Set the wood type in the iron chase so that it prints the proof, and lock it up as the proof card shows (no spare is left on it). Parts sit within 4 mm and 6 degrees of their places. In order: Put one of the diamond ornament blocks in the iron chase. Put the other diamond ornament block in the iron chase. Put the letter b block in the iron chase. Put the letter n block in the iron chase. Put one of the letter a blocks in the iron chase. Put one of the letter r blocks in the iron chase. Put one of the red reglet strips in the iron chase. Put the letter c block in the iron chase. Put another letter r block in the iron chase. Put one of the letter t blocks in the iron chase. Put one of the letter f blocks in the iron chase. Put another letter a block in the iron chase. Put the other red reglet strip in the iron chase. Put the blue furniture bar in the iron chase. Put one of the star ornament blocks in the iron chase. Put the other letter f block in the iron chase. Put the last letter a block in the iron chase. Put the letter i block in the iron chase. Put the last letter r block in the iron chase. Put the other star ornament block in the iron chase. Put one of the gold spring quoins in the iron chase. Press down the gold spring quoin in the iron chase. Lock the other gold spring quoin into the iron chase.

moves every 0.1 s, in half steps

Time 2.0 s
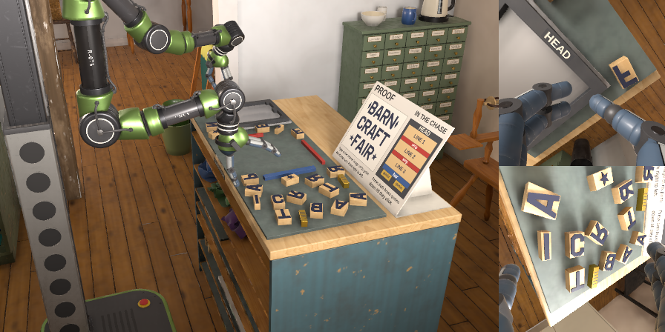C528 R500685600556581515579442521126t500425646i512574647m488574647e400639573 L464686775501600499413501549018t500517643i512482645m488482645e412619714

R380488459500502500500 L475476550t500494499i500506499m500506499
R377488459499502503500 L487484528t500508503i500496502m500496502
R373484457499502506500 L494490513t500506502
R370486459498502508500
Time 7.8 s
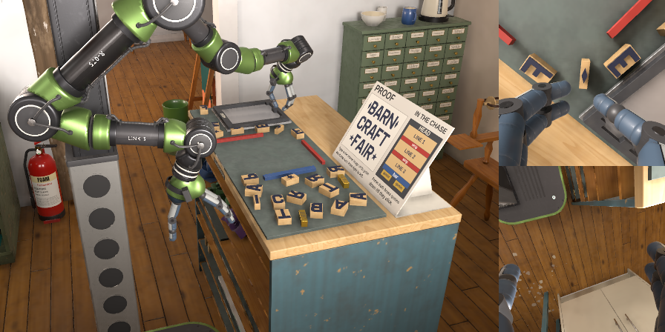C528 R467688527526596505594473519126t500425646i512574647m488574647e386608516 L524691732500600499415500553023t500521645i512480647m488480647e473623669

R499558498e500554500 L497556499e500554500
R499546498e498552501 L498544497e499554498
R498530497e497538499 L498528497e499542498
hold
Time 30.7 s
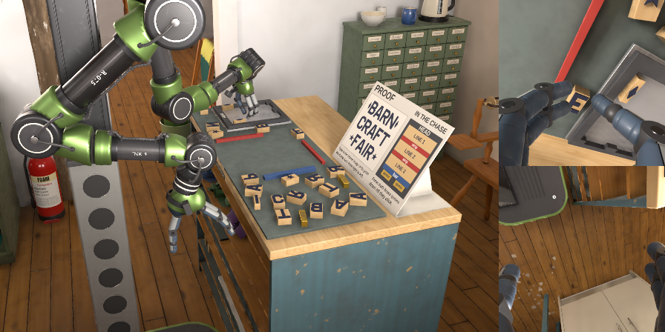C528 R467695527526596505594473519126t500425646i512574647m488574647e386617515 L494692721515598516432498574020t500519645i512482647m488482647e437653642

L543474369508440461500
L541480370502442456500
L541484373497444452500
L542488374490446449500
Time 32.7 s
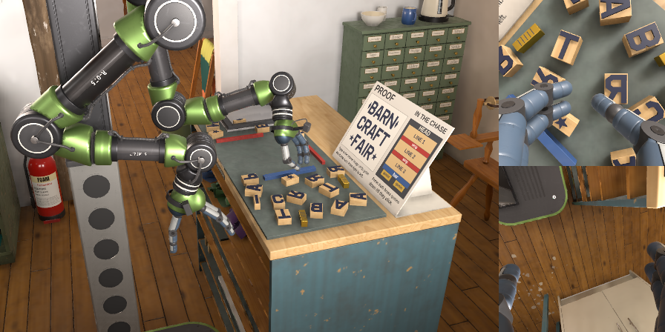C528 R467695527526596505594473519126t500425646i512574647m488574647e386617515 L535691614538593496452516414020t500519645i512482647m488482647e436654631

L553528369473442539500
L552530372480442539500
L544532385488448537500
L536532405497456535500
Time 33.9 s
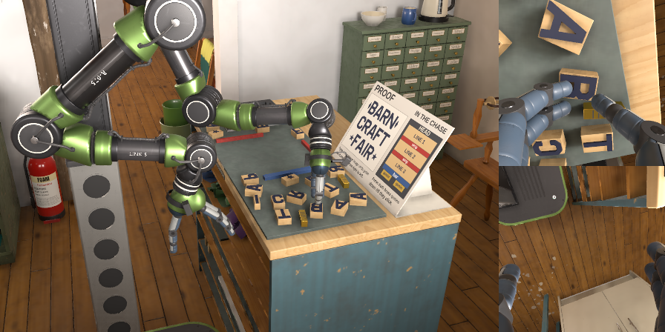C528 R467696527526596506594473519126t500425646i512574647m488574647e386617515 L545702586500600500493500400020t500519645i512482647m488482647e462647623

hold
L499500503t500506501i500495500m500495500
L496504508500502500500t500514501i500486500m500486500
L493510512500504500500t500519500i500482500m500482500
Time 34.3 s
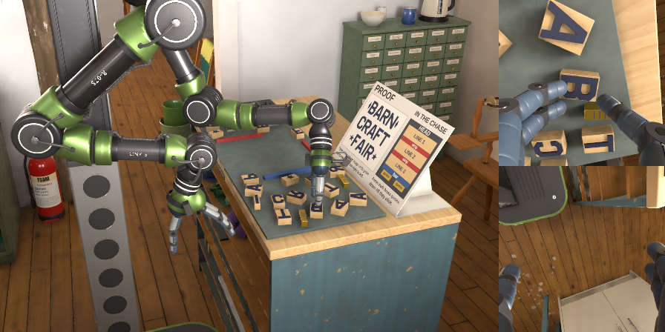C528 R467696527526596506594473519126t500425646i512574647m488574647e386617515 L545702586500600500492500400037t500528646i512473647m488474647e462647623

L492520510
L493528504
L497534502
L498536501
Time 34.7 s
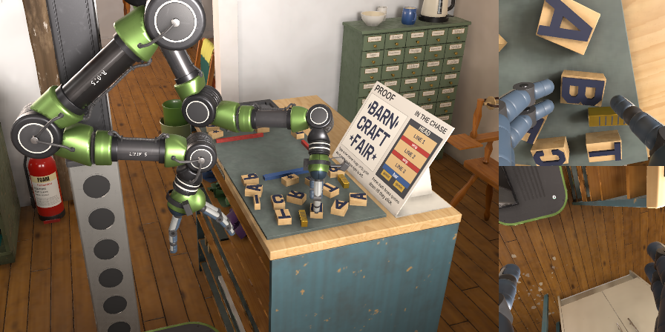C528 R467696527526596506594473519126t500425646i512574647m488574647e386617515 L544707587500600500491500400058t500539645i512463647m488463647e462647623

L500532500
L500524500
L498516501
L498508501
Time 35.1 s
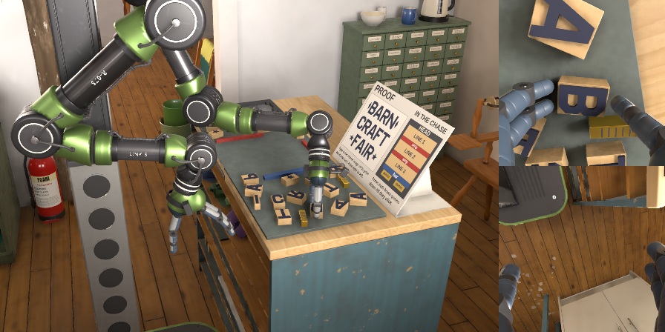C528 R467696527526596506594473519126t500425646i512574647m488574647e386617515 L544711587500600500491500400059t500539645i512463647m488463647e462647623

L498504501
hold
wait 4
L497500502
hold
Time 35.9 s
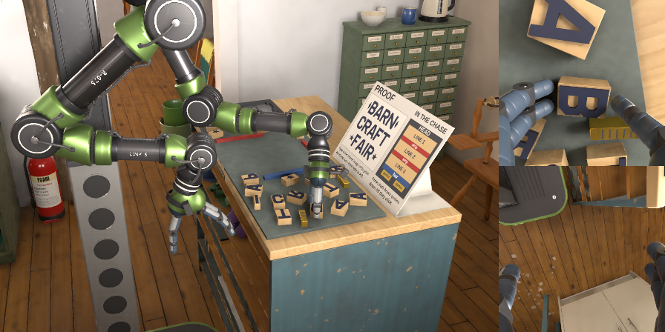C528 R467696527526596506594473519126t500425646i512574647m488574647e386617515 L544712587500600500491500400059t500539645i512463647m488463647e462647623

hold
hold
Lt500495500i500505500m500505500
hold
Lt500495500i500505500m500505500
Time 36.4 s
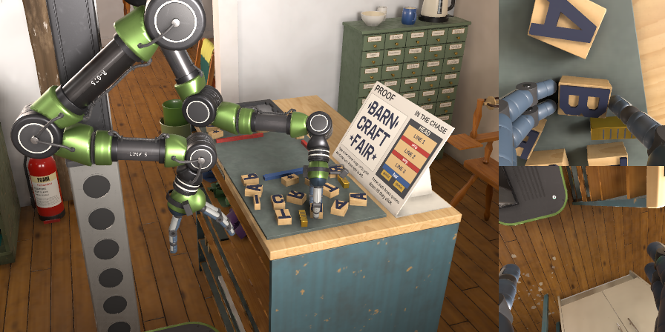C528 R467696527526596506594473519126t500425646i512574647m488574647e386617515 L544712588500600500491500400051t500535645i512467647m488467647e462647623

Lt500495500i500505500m500505500
Lt500495500i500505500m500505500
Lt500499500i500501500m500501500
Lt500496499i500503499m500503499
Lt500492498i500507498m500506498
L498498501t500489497i500509498m500509498
L498490501
L498478501t500489498
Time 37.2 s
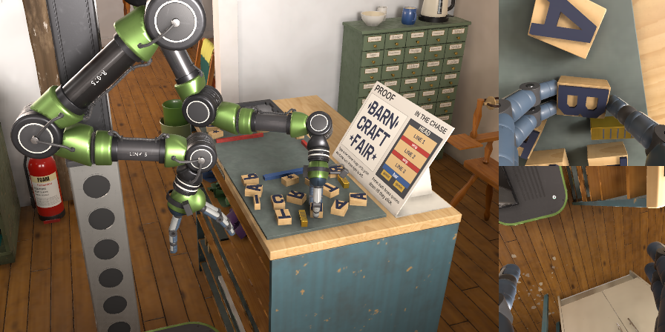C528 R467696527526596506594473519126t500425646i512574647m488574647e386617515 L544711588500600500491500400046t500532645i512469646m488469646e462647623

L497460499i500509498
L496450501
L492452510500498500500
L489462524500494500500
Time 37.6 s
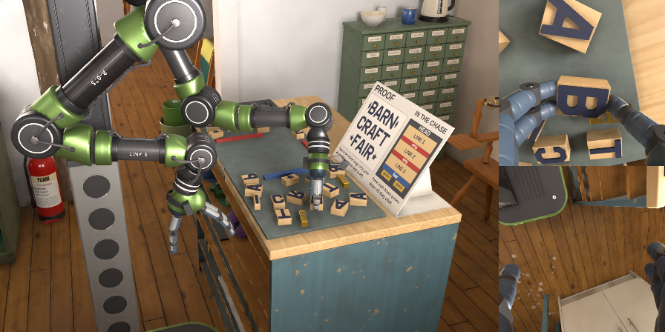C528 R467696527526596506594473519126t500425646i512574647m488574647e386617515 L544704588500600500491500400045t500532645i512469646m488469646e461647624

L481470548500486500500
L473472573500478500500
L463472601500470500500
L454472623500464500500
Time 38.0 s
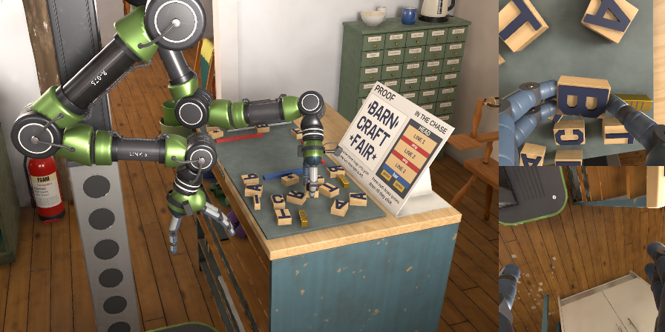C528 R467696527526596506594473519126t500425646i512574647m488574647e386617515 L540699599501600500503500400045t500532645i512469646m488469646e454650627

L449474637500460500500
L446478643500458500500
L444484644500456500500
L444490644501456502500
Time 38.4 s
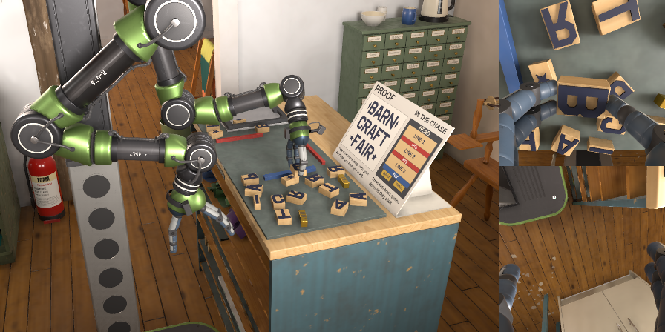C528 R467695527526596506594473519126t500425646i512574647m488574647e386617516 L531695623501600499527499404045t500532645i512469646m488469646e441653633

L446494643501456502500
L446496643503458501500
L446496643503458501500
L444496644503458501500
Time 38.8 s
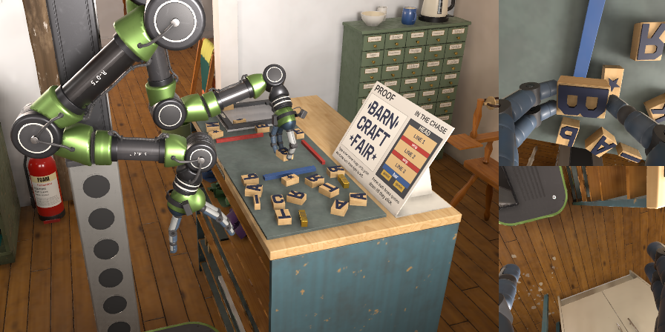C528 R467695527526596506594473519126t500425646i512574647m488574647e386617516 L522694647501600499550499413045t500532645i512469646m488469646e433654634

L444494644501458502500
L444494644501456502500
L446496643503456501500
L449496644503456501500
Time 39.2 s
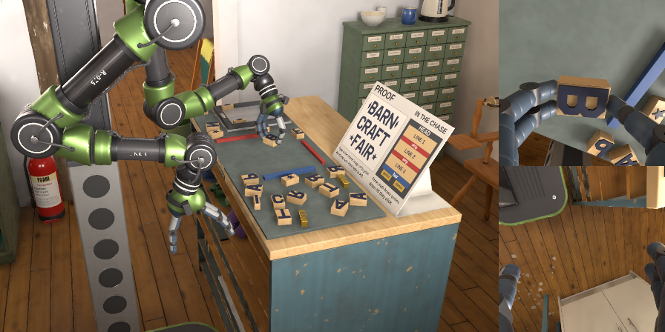C528 R467695527527596506594473519126t500425646i512574647m488574647e386617515 L513694672501600499570499429045t500532645i512469646m488469646e431654635

L451498644503458501500
L453498646503458501500
L450502646503458501500
L447504645501456502500
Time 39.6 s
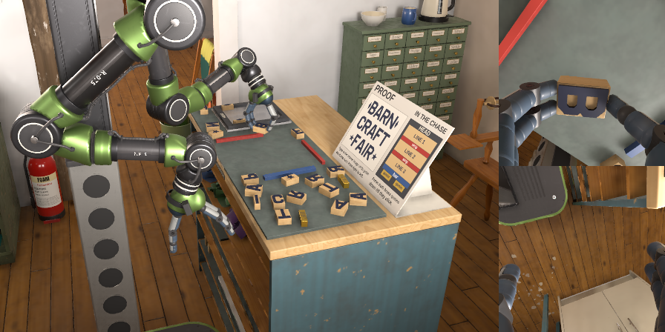C528 R467695527527596506594473519126t500425646i512574647m488574647e386617515 L505693693501600499584499446045t500532645i512469646m488469646e434654641

L445504646501456502500
L446502648501456502500
L448500647503458501500
L449500644503458501500
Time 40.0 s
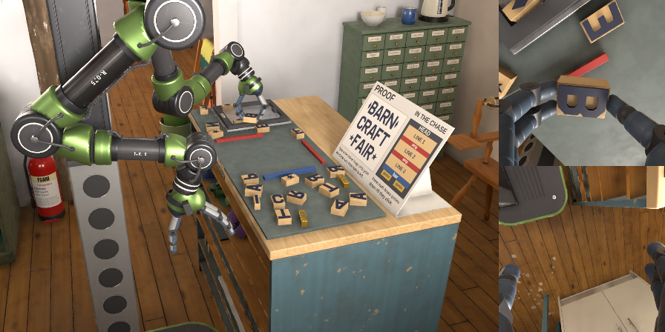C528 R467695527527596506594473519126t500425646i512574647m488574647e386617516 L496694718501600499595499469045t500532645i512469646m488469646e437652652

L447500645503458501500
L444502644503456501500
L443506643503456501500
L442512641501456502500
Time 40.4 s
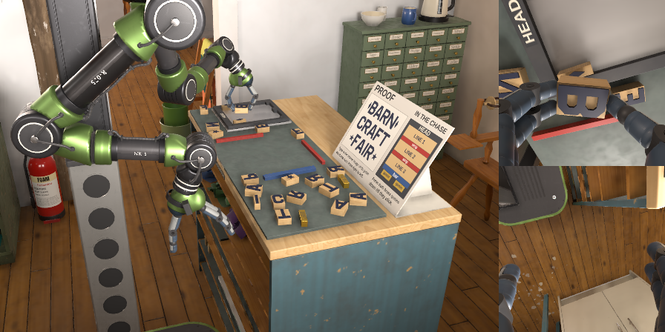C528 R467695527527596505594473519126t500425646i512574647m488574647e386617516 L486695746501600500600499497045t500532645i512469646m488469646e438647666

L443514643501458502500
L445514639503458501500
L454516623503464501500
L465516600503470501500
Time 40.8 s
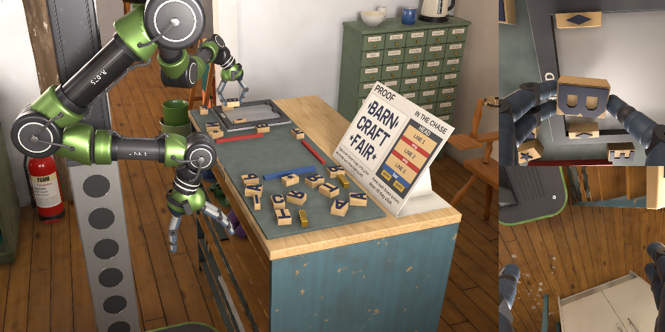C528 R467695528527596505594473519126t500425646i512574647m488574647e386617516 L477698769500600499598500521045t500532645i512469646m488469646e438639682

L476516569503478501500
L484516544503486501500
hold
L497504507
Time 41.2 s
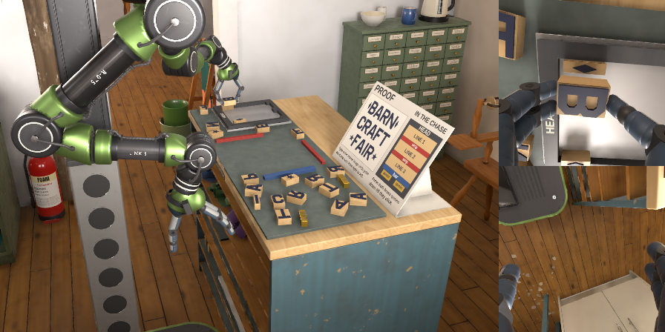C528 R467695528526596505594473519126t500425646i512574647m488574647e386618516 L473701779500600500595500531045t500532645i512469646m488469646e438633690

L500500500
hold
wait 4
L501496497
L502496496
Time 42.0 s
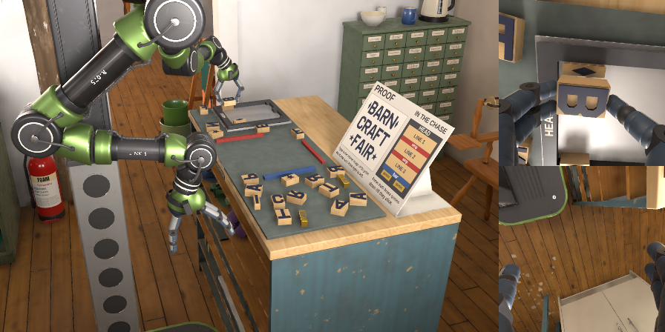C528 R467695528527596505594473519126t500425646i512574647m488574647e386618516 L473701779500600500595500531045t500532645i512469646m488469646e438633690

hold
hold
hold
L497500492500498500500
L497504488501496502500
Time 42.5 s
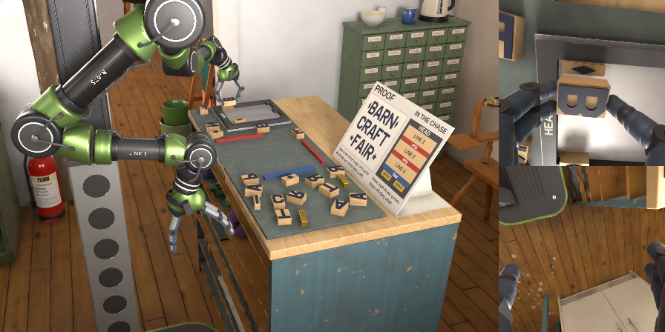C528 R467695528526596505594473519126t500425646i512574647m488574647e386618516 L474701779500600500595500532045t500532645i512469646m488469646e438633689

L498506487
L500508493
L499514496
L499520498
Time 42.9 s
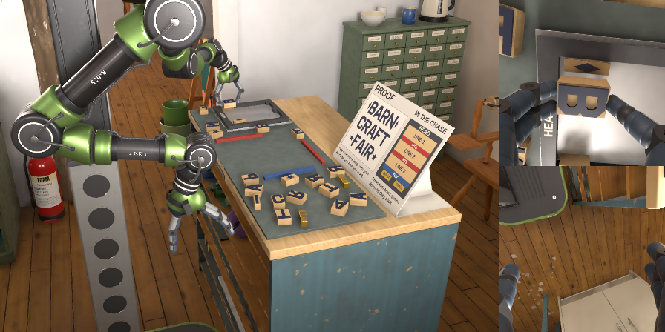C528 R467695527527596505594473519126t500425646i512574647m488574647e386618516 L473704778499600501594500533045t500532645i512469646m488469646e438634688

L499522498
L499518498
L498514501
L498512504500500500500
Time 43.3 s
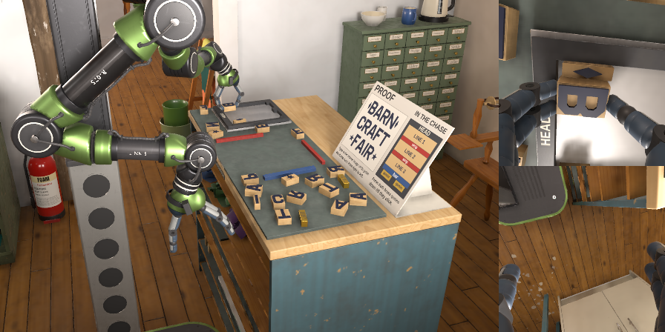C528 R467695528527596505594473519126t500425646i512574647m488574647e386618516 L473707778499600501594500533045t500532645i512469646m488469646e439634689

hold
hold
hold
hold
Lt500495499i500504499m500504499
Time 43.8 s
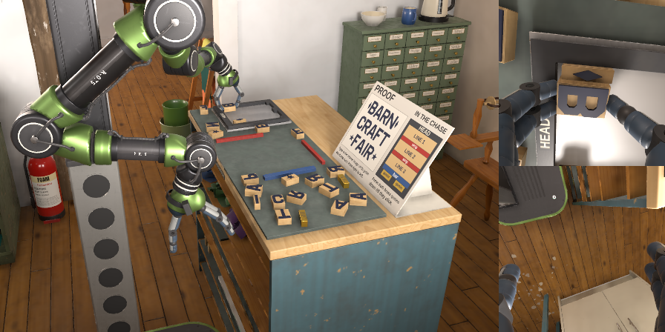C528 R467695527527596505594473519126t500425646i512574647m488574647e386617516 L473708778499600500594501533045t500532645i512470646m488469646e439633690

L499502498t500501500i500501500m500501500
Lt500501500i500499500m500498500
Lt500502500i500497500m500497500
Lt500502500i500496500m500496500
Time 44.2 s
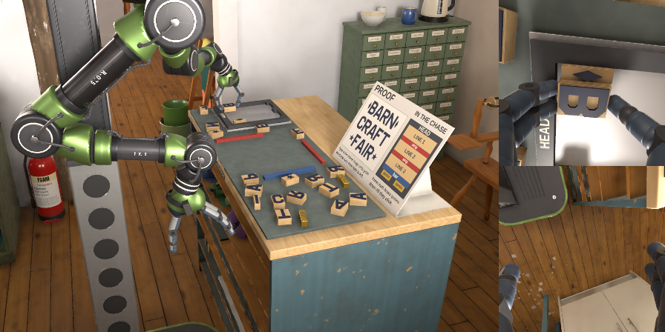C528 R467695527527596505594473519126t500425646i512574647m488574647e386617515 L473708778499600500594501533049t500534645i512469646m488468646e439633690

L499502498
Li500497501m500497501
Li500497501m500497501
L499496496i500497501m500497501
L499488496i500497501m500497501
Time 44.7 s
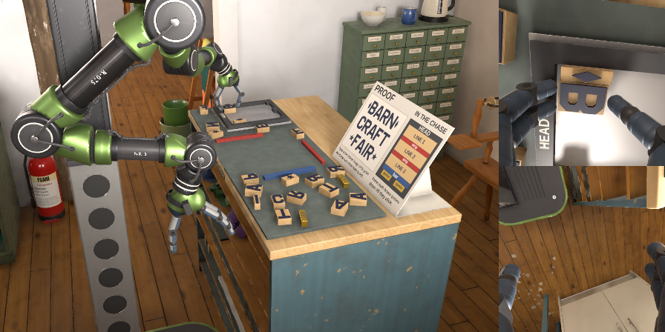C528 R467695527526596505594473519126t500425646i512574647m488574647e386617516 L473707779499600500594501533053t500536645i512466646m488466646e439632690

L501474497i500497500m500497500
L501456497i500499500m500499500
L498450494m500501500
L496454483500502500500t500501500m500501500
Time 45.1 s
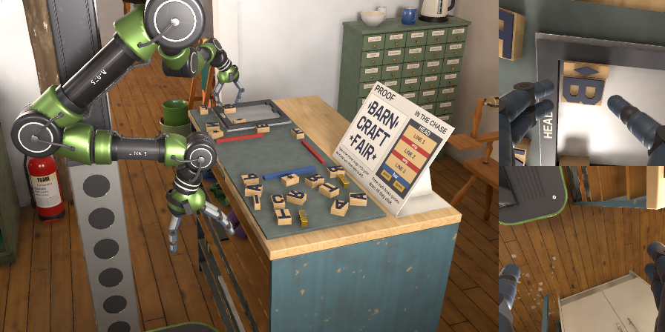C528 R467695528527596505594473519126t500425646i512574647m488574647e386618516 L473702778499600501594500533055t500536645i512464647m488464647e438634689

L490466466500504500500
L483476444500506500500
L473486419500510500500
L465494392498512501500
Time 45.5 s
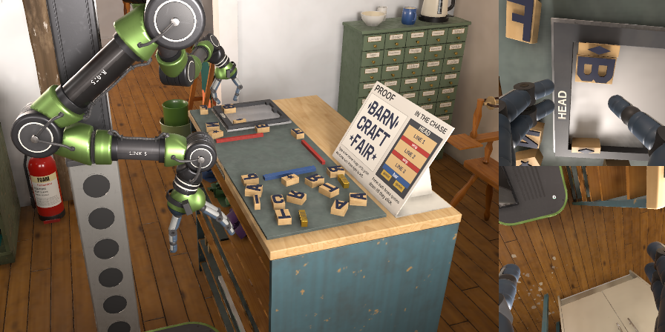C528 R467695528526596505594473519126t500425646i512574647m488574647e386618516 L471697771499600501595500530055t500536645i512464647m488464647e436640680

L460498373497516499500
L459502364497516499500
L462504374500516500500
L466510391500514500500
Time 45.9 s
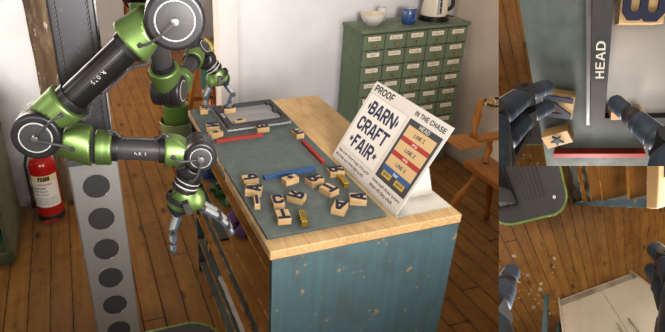C528 R467695527527596505594473519126t500425646i512574647m488574647e386618516 L464698749500600501598500521055t500536645i512464647m488464647e431650661

L474516417498510501500
L481524443498508501500
L490522466
L493516483
